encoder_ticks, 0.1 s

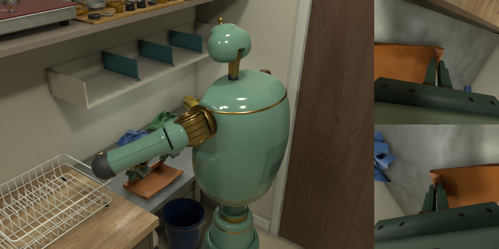R joints 60 15 -95 105 61 -105 37, 405 -6 924, 46 1 -89, -89 0 -46, 5. L joints 65 49 -102 121 51 -83 23, 410 196 924, 47 0 -88, 88 0 47, 6. Torso joints 438. Base. Camera -610 1098 1919, 54 -69 -48, -79 -61 -1
2727,2219,968,3238,2738,850,2473,5,2790,2601,891,3423,2625,1100,2307,6,438,0,0,2048

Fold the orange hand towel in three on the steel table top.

2699,2217,937,3272,2676,804,2537,0,2747,2613,880,3460,2531,1073,2365,5,438,0,0,2048
